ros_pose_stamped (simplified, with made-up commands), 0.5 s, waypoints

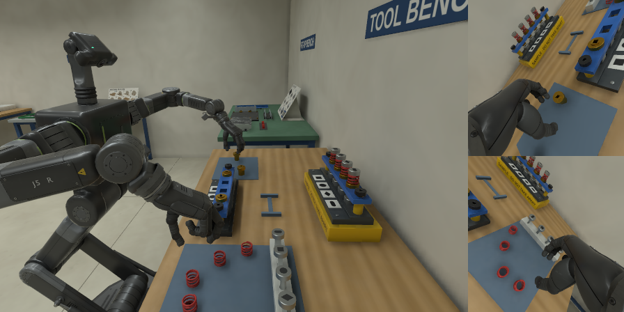R 462 -424 1021, 0 0 -100, 95 30 0, 44, tips 15 17 124, 24 76 125, 7 76 125, -10 41 67, -21 40 59. L 476 312 959, 1 0 -100, -87 49 -1, 52, tips 15 -13 124, 24 -81 125, 6 -80 125, -9 -40 66, -21 -39 59. Base. Camera 591 -853 1359, -9 93 -35, 100 8 -4
right_pose: {position: {x: 0.4625, y: -0.4240, z: 1.0213}, orientation: {x: -0.591, y: -0.806, z: 0.000, w: 0.000}}
right_gripper: {position: 0.0440}
right_thumb: {thumb_x: 0.0153, thumb_y: 0.0173, thumb_z: 0.1244}
right_index: {index_x: 0.0236, index_y: 0.0762, index_z: 0.1253}
right_middle: {middle_x: 0.0067, middle_y: 0.0764, middle_z: 0.1253}
right_ring: {ring_x: -0.0103, ring_y: 0.0405, ring_z: 0.0665}
right_little: {little_x: -0.0213, little_y: 0.0397, little_z: 0.0591}
left_pose: {position: {x: 0.4759, y: 0.3119, z: 0.9586}, orientation: {x: -0.503, y: 0.864, z: -0.003, w: 0.002}}
left_gripper: {position: 0.0521}
left_thumb: {thumb_x: 0.0148, thumb_y: -0.0132, thumb_z: 0.1244}
left_index: {index_x: 0.0239, index_y: -0.0805, index_z: 0.1251}
left_middle: {middle_x: 0.0059, middle_y: -0.0801, middle_z: 0.1252}
left_ring: {ring_x: -0.0095, ring_y: -0.0400, ring_z: 0.0656}
left_little: {little_x: -0.0214, little_y: -0.0392, little_z: 0.0595}
base: {forward: 0.0000, left: 0.0000, turn_left: 0.000}

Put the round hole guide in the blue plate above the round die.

right_pose: {position: {x: 0.4623, y: -0.4237, z: 1.0211}, orientation: {x: -0.591, y: -0.806, z: 0.000, w: 0.000}}
right_gripper: {position: 0.0439}
right_thumb: {thumb_x: 0.0157, thumb_y: 0.0172, thumb_z: 0.1244}
right_middle: {middle_x: 0.0067, middle_y: 0.0765, middle_z: 0.1253}
right_ring: {ring_x: -0.0104, ring_y: 0.0406, ring_z: 0.0665}
right_little: {little_x: -0.0211, little_y: 0.0398, little_z: 0.0585}
left_pose: {position: {x: 0.4788, y: 0.4583, z: 0.9391}, orientation: {x: -0.503, y: 0.864, z: -0.001, w: 0.002}}
left_gripper: {position: 0.0524}
left_thumb: {thumb_x: 0.0151, thumb_y: -0.0135, thumb_z: 0.1245}
left_index: {index_x: 0.0239, index_y: -0.0807, index_z: 0.1251}
left_middle: {middle_x: 0.0058, middle_y: -0.0803, middle_z: 0.1252}
left_ring: {ring_x: -0.0095, ring_y: -0.0401, ring_z: 0.0656}
left_little: {little_x: -0.0212, little_y: -0.0392, little_z: 0.0595}
